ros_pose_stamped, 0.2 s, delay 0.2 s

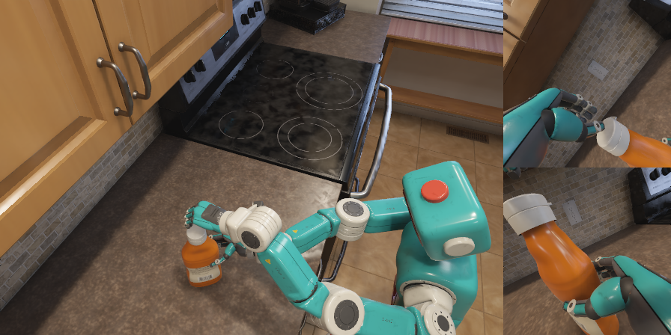R 527 172 101, 62 75 -24, 77 -64 0, 44, tips 10 5 82, 14 59 83, 2 58 83, -8 57 80, -18 54 73. L 535 174 233, 51 -5 -86, -85 9 -51, 10, tips 10 -19 83, 14 -39 83, 3 -38 83, -8 -39 80, -18 -40 72. Camera 288 512 814, 25 -64 -72, -93 -37 0
right_pose: {position: {x: 0.5269, y: 0.1724, z: 0.1008}, orientation: {x: -0.713, y: -0.333, z: -0.558, w: 0.263}}
right_gripper: {position: 0.0439}
right_thumb: {thumb_x: 0.0100, thumb_y: 0.0048, thumb_z: 0.0824}
right_index: {index_x: 0.0139, index_y: 0.0590, index_z: 0.0830}
right_middle: {middle_x: 0.0025, middle_y: 0.0582, middle_z: 0.0825}
right_ring: {ring_x: -0.0084, ring_y: 0.0566, ring_z: 0.0804}
right_little: {little_x: -0.0179, little_y: 0.0537, little_z: 0.0725}
left_pose: {position: {x: 0.5354, y: 0.1740, z: 0.2333}, orientation: {x: -0.645, y: 0.717, z: -0.198, w: 0.178}}
left_gripper: {position: 0.0101}
left_thumb: {thumb_x: 0.0100, thumb_y: -0.0185, thumb_z: 0.0832}
left_index: {index_x: 0.0139, index_y: -0.0387, index_z: 0.0828}
left_middle: {middle_x: 0.0027, middle_y: -0.0383, middle_z: 0.0828}
left_ring: {ring_x: -0.0083, ring_y: -0.0386, ring_z: 0.0805}
left_little: {little_x: -0.0182, little_y: -0.0401, little_z: 0.0723}

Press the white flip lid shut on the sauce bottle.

right_pose: {position: {x: 0.5267, y: 0.1724, z: 0.1010}, orientation: {x: -0.713, y: -0.333, z: -0.558, w: 0.263}}
right_gripper: {position: 0.0288}
right_thumb: {thumb_x: 0.0115, thumb_y: 0.0234, thumb_z: 0.0802}
right_index: {index_x: 0.0138, index_y: 0.0484, index_z: 0.0828}
right_middle: {middle_x: 0.0026, middle_y: 0.0527, middle_z: 0.0818}
right_ring: {ring_x: -0.0082, ring_y: 0.0539, ring_z: 0.0803}
right_little: {little_x: -0.0179, little_y: 0.0546, little_z: 0.0725}
left_pose: {position: {x: 0.5301, y: 0.1741, z: 0.2427}, orientation: {x: -0.644, y: 0.717, z: -0.198, w: 0.178}}
left_gripper: {position: 0.0054}
left_thumb: {thumb_x: 0.0100, thumb_y: -0.0229, thumb_z: 0.0822}
left_index: {index_x: 0.0138, index_y: -0.0386, index_z: 0.0831}
left_little: {little_x: -0.0177, little_y: -0.0400, little_z: 0.0722}
